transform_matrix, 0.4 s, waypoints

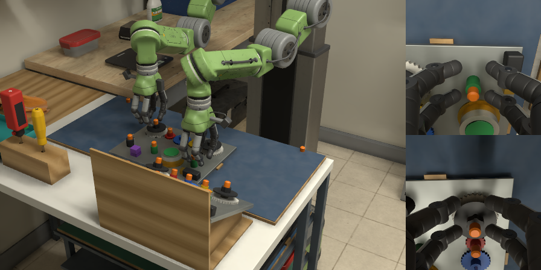R 520 -89 67, 0 0 -100, -99 -12 0, 25, tips 18 -21 146, 18 20 147, -18 21 147, -18 -21 147. L 583 150 60, 1 0 -100, 99 11 1, 24, tips 19 20 146, 18 -20 147, -18 -21 146, -18 21 146. Base. Camera 1470 883 793, -67 -54 -50, -63 78 -1
right matrix: 0.121 -0.993 0.000 0.520 -0.993 -0.121 -0.003 -0.089 0.003 0.001 -1.000 0.067; gripper: 0.025; thumb: 0.018 -0.021 0.146; index: 0.018 0.020 0.147; middle: -0.018 0.021 0.147; ring: -0.018 -0.021 0.147
left matrix: -0.114 0.993 0.006 0.583 0.993 0.114 -0.002 0.150 -0.003 0.005 -1.000 0.060; gripper: 0.024; thumb: 0.019 0.020 0.146; index: 0.018 -0.020 0.147; middle: -0.018 -0.021 0.146; ring: -0.018 0.021 0.146
base: 0.000 0.000 0.000

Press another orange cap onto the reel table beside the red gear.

right matrix: 0.112 -0.994 -0.001 0.519 -0.994 -0.112 -0.003 -0.089 0.003 0.002 -1.000 0.071; gripper: 0.026; thumb: 0.018 -0.021 0.147; index: 0.018 0.021 0.147; middle: -0.018 0.021 0.146; ring: -0.018 -0.021 0.146
left matrix: -0.114 0.993 0.006 0.583 0.993 0.114 -0.002 0.150 -0.002 0.006 -1.000 0.063; gripper: 0.026; index: 0.018 -0.021 0.146; ring: -0.018 0.022 0.146
